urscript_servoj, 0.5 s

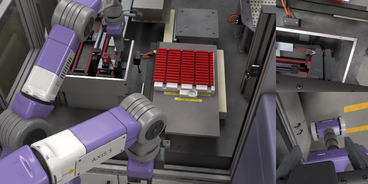R joints -42 25 0 94 -15 76 48, 360 50 332, 0 0 -100, 0 -100 0, 94. L joints 55 34 -32 67 20 63 92, 195 702 146, 9 -1 -100, -4 -100 0, 6. Torso joints 380. Camera 414 -340 1061, -10 66 -74, 99 12 -2
servoj([-0.7315, 0.4301, 0.0072, 1.6355, -0.2674, 1.3257, 0.8365]) # right
rq_move(0) # right
servoj([0.9533, 0.5848, -0.5525, 1.1774, 0.3574, 1.1077, 1.6058]) # left
rq_move(237) # left
set_torso([0.380])

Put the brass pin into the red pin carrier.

servoj([0.8480, 0.5550, -0.6963, 1.3696, 0.4520, 0.9380, 2.1432]) # left
rq_move(203) # left
